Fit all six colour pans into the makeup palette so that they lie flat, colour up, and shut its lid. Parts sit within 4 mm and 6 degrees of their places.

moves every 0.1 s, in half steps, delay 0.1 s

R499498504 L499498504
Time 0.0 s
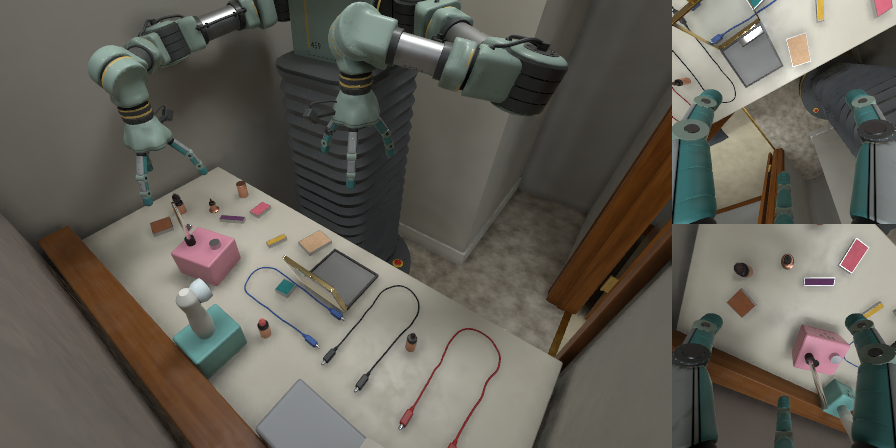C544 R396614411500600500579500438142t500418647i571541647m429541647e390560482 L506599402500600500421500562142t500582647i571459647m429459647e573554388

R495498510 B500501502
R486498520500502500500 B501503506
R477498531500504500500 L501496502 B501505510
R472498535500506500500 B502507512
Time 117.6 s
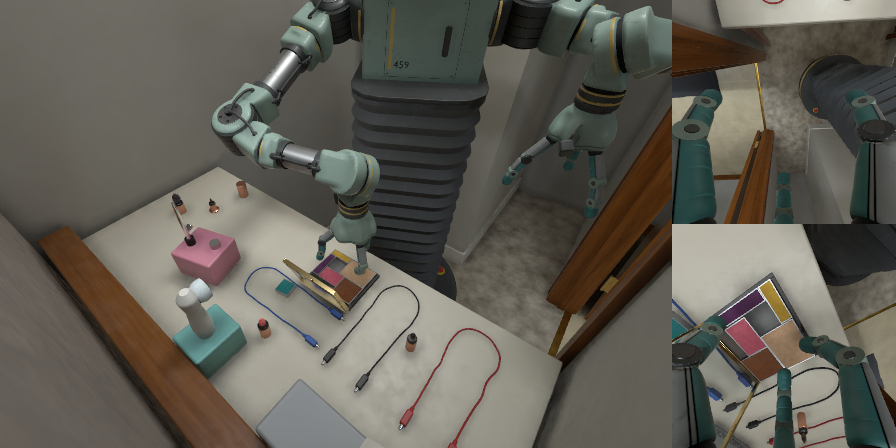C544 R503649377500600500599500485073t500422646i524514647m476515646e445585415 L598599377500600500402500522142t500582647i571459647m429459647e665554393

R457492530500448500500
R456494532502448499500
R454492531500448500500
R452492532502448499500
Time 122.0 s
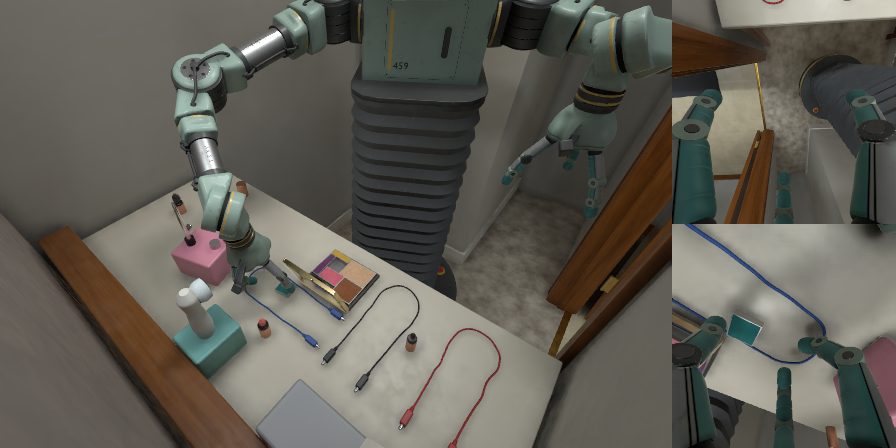C544 R452655372509598519415498553068t500422646i521512647m479513647e429564421 L598599377500600500402500522142t500582647i571459647m429459647e665554393

Ri492496499m508495499
Ri494497499
hold
Rm502499500
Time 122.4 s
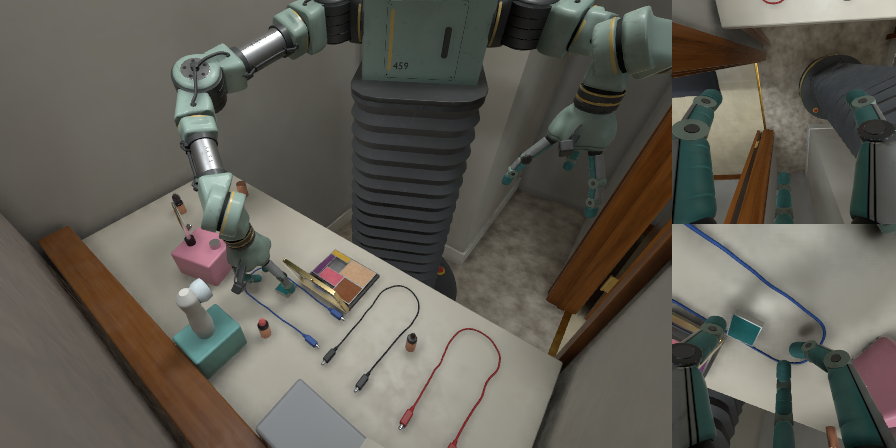C544 R452655372509598519415498553055t500423646i513508647m487507647e429564421 L598599377500600500402500522142t500582647i571459647m429459647e665554393

hold
hold
R501500504
R502502506
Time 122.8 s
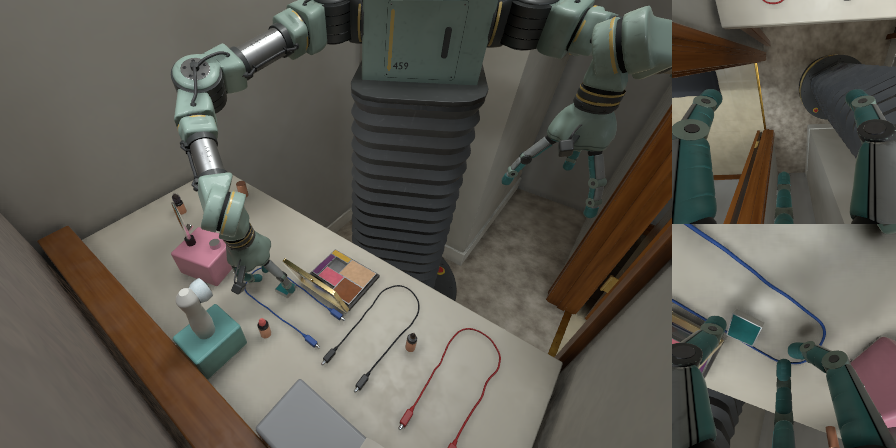C544 R452655372509598519415498553054t500423646i512507647m488507647e429564421 L598599377500600500402500522142t500582647i571459647m429459647e665554393

R504506505
R506508506
R510510505
R511512507
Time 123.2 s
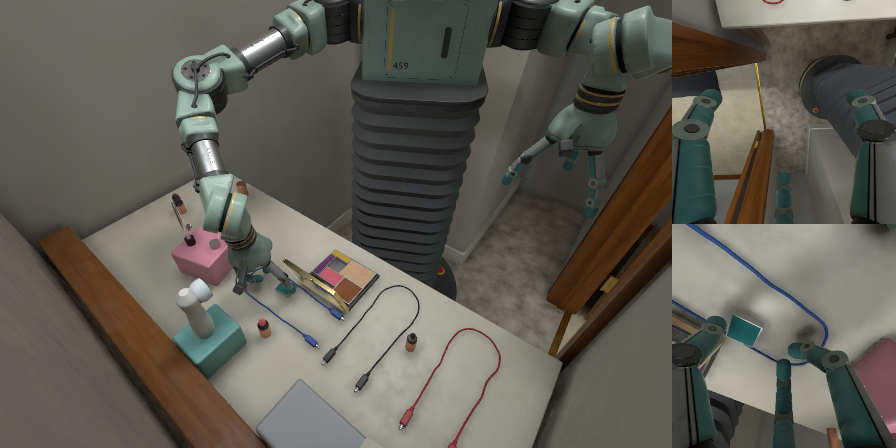C544 R453657373509598519415498553054t500423646i512507647m488507647e429565422 L598599377500600500402500522142t500582647i571459647m429459647e665554393

R511510507
R508508506
hold
hold
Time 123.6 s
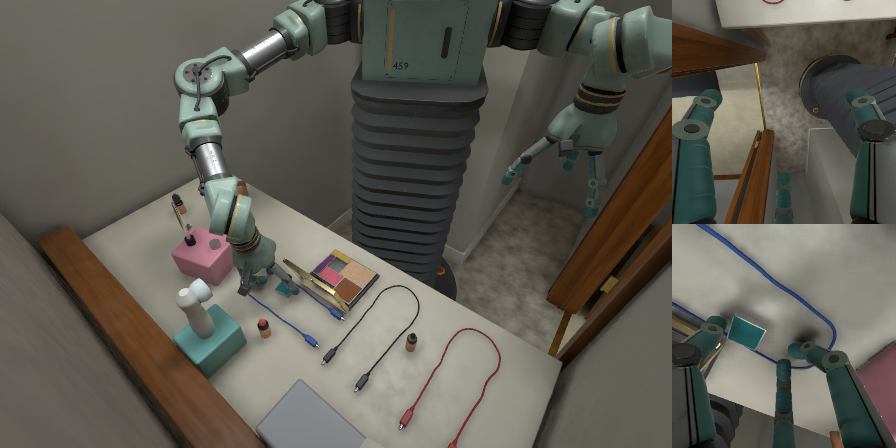C544 R454659373509598519415498553054t500423646i512507647m488507647e429566421 L598599377500600500402500522142t500582647i571459647m429459647e665554393

hold
R499498503
hold
hold
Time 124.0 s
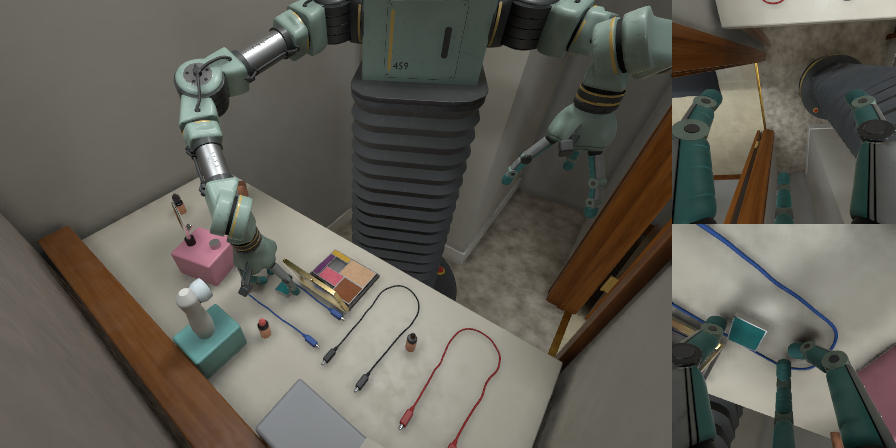C544 R454659373509598519415498553054t500423646i512507647m488507647e430567421 L598599377500600500402500522142t500582647i571459647m429459647e665554393

Rt500520503
Rt500522503
Rt500520502
Rt500514498
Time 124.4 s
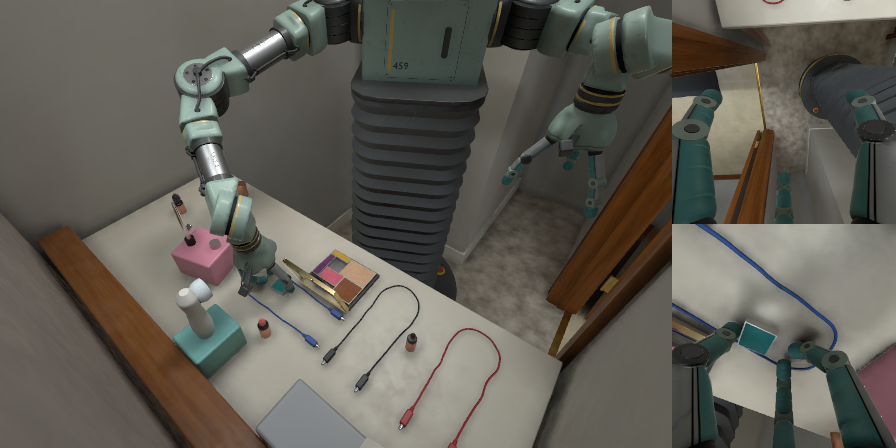C544 R454659373509598519415498553041t500441649i512507647m488507647e430567421 L598599377500600500402500522142t500582647i571459647m429459647e665554393

Rt500510498
Rt500506498
hold
hold
